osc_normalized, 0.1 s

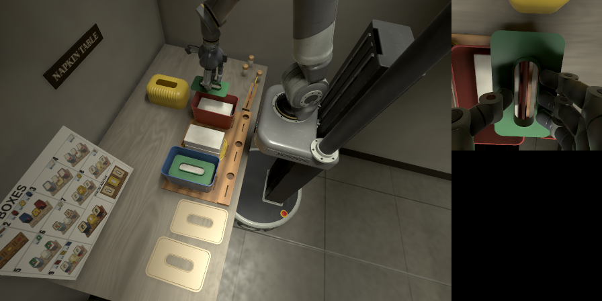R 408 -120 188, 1 0 -100, 1 -100 0, 31, tips 0 -30 175, 30 24 178, 0 24 178, -30 24 178. Base. Camera 204 553 836, 7 -48 -88, -96 -26 7

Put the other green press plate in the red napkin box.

[-0.066, 0.099, -0.009, 0.000, 0.000, 0.000, 0.78, 0.000, 0.000, 0.000, 0.000, 0.000, 0.000, 0.000, 0.000, 0.000, 0.000, 0.000, 0.000, 0.000, 0.000, 0.000]
